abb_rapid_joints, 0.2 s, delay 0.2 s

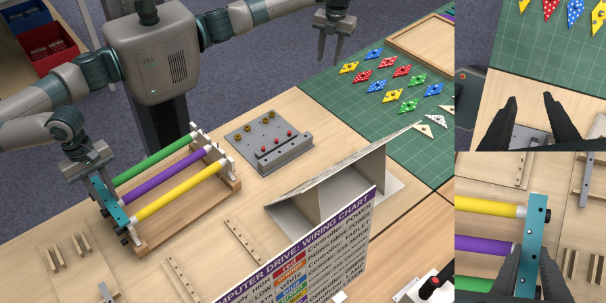R joints 107 67 -84 122 -83 95 47, 523 -355 1019, 24 4 -97, 16 -99 0, 29. L joints 121 83 -89 117 110 -116 -21, 397 498 1060, 0 0 -100, 87 50 0, 45. Torso joints 599. Base. Camera 1224 -318 1902, -58 28 -76, 49 87 -6
T_ROB_R: MoveAbsJ [107.5,67.0,-84.4,121.9,-83.0,95.1,46.7], vmax, fine, tool0;
T_ROB_R: g_MoveTo 29.1;
T_ROB_L: MoveAbsJ [121.4,82.7,-88.9,116.9,109.6,-116.4,-21.3], vmax, fine, tool0;
T_ROB_L: g_MoveTo 45.3;
Set_torso [599.1];
Set_base [0.0,0.0,0.0];

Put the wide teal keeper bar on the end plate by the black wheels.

T_ROB_R: MoveAbsJ [106.5,67.3,-84.7,122.3,-83.9,94.3,46.7], vmax, fine, tool0;
T_ROB_R: g_MoveTo 19.1;
